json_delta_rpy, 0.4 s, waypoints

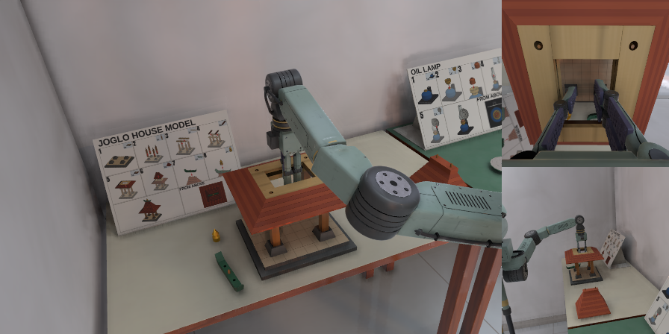R 691 303 205, 0 0 -100, -99 14 0, 30. Base. Camera -42 701 768, 79 -32 -53, -43 -90 -10

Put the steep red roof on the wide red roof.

{"arm": {"position": {"x": -6.4, "y": -27.2, "z": 71.4}, "rotation": {"roll": 0.0, "pitch": 0.2, "yaw": 0.0}, "grip": 0.26}, "base": {"forward": -0.1, "left": -0.4, "turn_left": 0.0}}
